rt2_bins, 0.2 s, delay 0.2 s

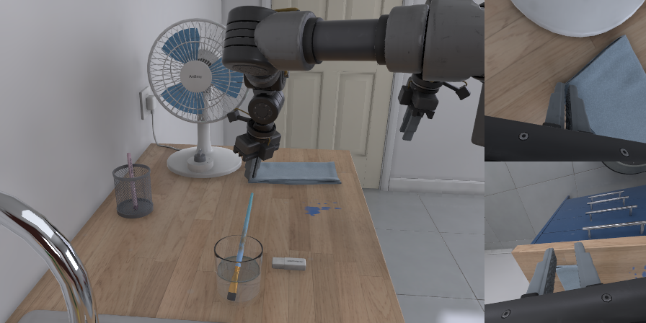R 385 -58 144, 26 -7 -96, -69 69 -24, 26. L 635 227 26, 31 -5 -95, 0 -100 5, 4. Camera -188 933 507, 71 -59 -38, -63 -77 0

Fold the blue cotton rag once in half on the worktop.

0 128 128 128 128 128 128 196 119 124 156 133 136 129 187
